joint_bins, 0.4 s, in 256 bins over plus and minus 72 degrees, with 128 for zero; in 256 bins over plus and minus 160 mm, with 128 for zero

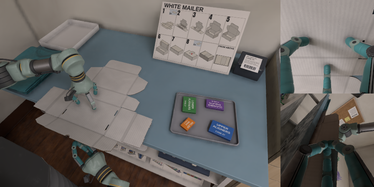R joints 18 49 -72 111 10 34 -15, 332 -31 857, 32 93 16, -36 -4 93, 0, tips 0 -5 147, 5 4 147, -6 3 147. L joints 73 15 -75 85 -149 121 145, 527 40 878, 0 0 -100, -51 86 0, 87, tips 0 51 147, 45 -25 146, -45 -26 147. Torso joints 356. Base. Camera 169 -425 1511, 58 30 -76, 40 -91 -6

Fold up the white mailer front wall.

177 136 109 152 180 66 164 64 128 128 128 128 128 129 127 128 129 128 128 128 128 128 128 128 162 128 128 128 128 127 128 128 128 128 127 128 128 128
